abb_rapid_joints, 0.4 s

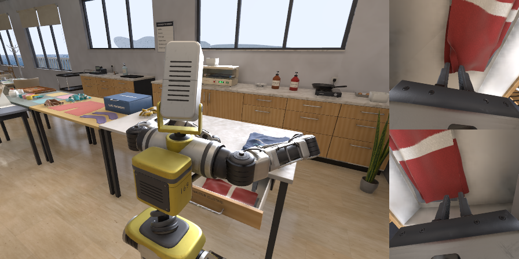R joints 95 38 -124 91 -76 66 -45, 426 -209 761, -20 1 -98, 98 1 -20, 21. L joints 91 14 -119 84 -73 66 -27, 414 45 761, -20 -2 -98, -98 -1 20, 21. Torso joints 350. Base. Camera -488 -366 1448, 80 47 -37, 51 -86 1
T_ROB_R: MoveAbsJ [94.8,37.6,-124.0,90.6,-75.5,66.3,-44.5], vmax, fine, tool0;
T_ROB_R: g_MoveTo 21.0;
T_ROB_L: MoveAbsJ [91.2,14.1,-118.7,83.7,-72.9,65.8,-26.9], vmax, fine, tool0;
T_ROB_L: g_MoveTo 21.4;
Set_torso [349.7];
Set_base [0.0,0.0,0.0];

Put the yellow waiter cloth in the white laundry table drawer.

T_ROB_R: MoveAbsJ [96.4,38.5,-123.8,92.4,-77.6,64.9,-43.0], vmax, fine, tool0;
T_ROB_R: g_MoveTo 28.0;
T_ROB_L: MoveAbsJ [92.8,14.3,-118.6,84.3,-74.5,65.0,-26.0], vmax, fine, tool0;
T_ROB_L: g_MoveTo 28.4;
